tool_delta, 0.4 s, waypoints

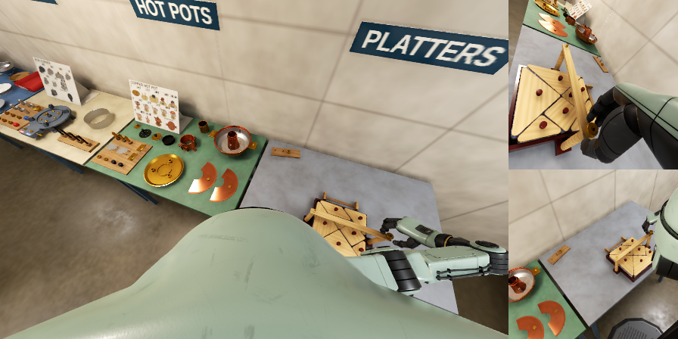R 591 773 148, 0 100 0, -47 0 88, 35, tips 19 29 148, 31 83 150, 8 83 150, -13 49 79. Base. Camera 1775, 0 84 54, 100 0 0

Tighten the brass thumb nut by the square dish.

R500499499501501497496t500503500i500497500m500497500r500500500 B500500500
